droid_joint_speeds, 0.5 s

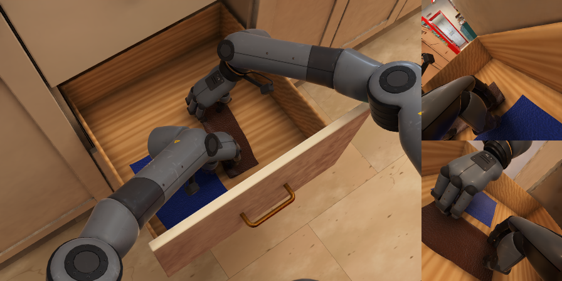R joints 69 38 -87 50 133 -51 -78, 656 -163 457, 1 -1 -100, 16 99 0, 26, tips 17 26 124, 25 68 125, 6 68 125, -14 68 121. L joints 80 22 -99 73 124 -33 -56, 525 -102 457, 0 -1 -100, 15 99 -1, 27, tips 17 -25 123, 25 -68 125, 6 -68 125, -14 -68 121. Torso joints 342. Camera 222 138 1464, 34 -23 -91, -56 -83 1

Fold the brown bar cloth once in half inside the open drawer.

[0.22, 0.30, -0.10, 0.43, 0.03, 0.01, 0.23, 0.72, 0.000, 0.000, 0.000, 0.000, 0.000, 0.000, 0.000, 0.000, 0.000, 0.000, 0.000, 0.000, 0.30, 0.31, -0.01, 0.41, 0.09, -0.04, 0.16, 0.72, 0.000, 0.000, 0.000, 0.000, 0.000, 0.000, 0.000, 0.000, 0.000, 0.000, 0.000, 0.000, 0.002]
